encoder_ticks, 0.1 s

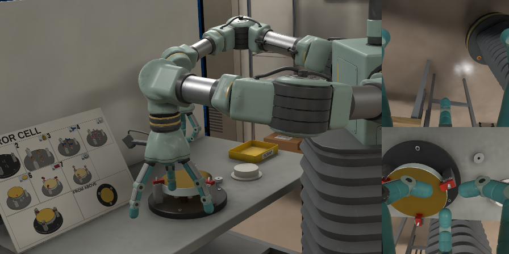R joints 109 46 -116 97 -106 92 -3, 517 -286 159, 0 0 -100, -93 -37 0, 37, tips 0 -26 132, 23 13 133, -23 13 132. L joints 103 46 -97 90 -118 113 -83, 535 284 214, 0 0 -100, 0 -100 0, 142, tips 0 82 147, 71 -41 147, -71 -41 147. Torso joints 430. Base. Camera 491 1294 647, 0 -96 -27, -100 2 -6
3291,2574,734,3150,844,3098,2017,37,0,-26,132,23,13,133,-23,13,132,3225,2567,943,3075,709,3332,1107,142,0,82,147,71,-41,147,-71,-41,147,430,0,0,2048

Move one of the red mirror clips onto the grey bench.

3249,2589,734,3223,815,3048,2140,38,0,-27,132,23,13,132,-23,13,132,3225,2567,943,3075,709,3332,1107,142,0,82,147,71,-41,147,-71,-41,147,430,0,0,2048
